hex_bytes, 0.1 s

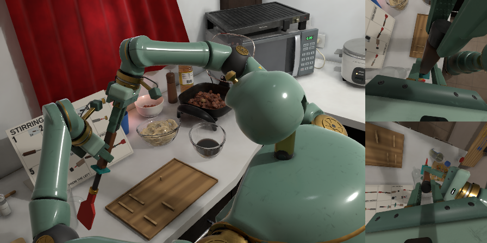R -224 488 823, -41 89 -21, -18 -30 -94, 24. L -261 568 806, 24 86 46, 71 16 -69, 26. Base. Camera 1801, -4 51 86, 100 8 0

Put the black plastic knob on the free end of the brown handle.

8038058038187EDA86FFF800800800800800800FF8800800800
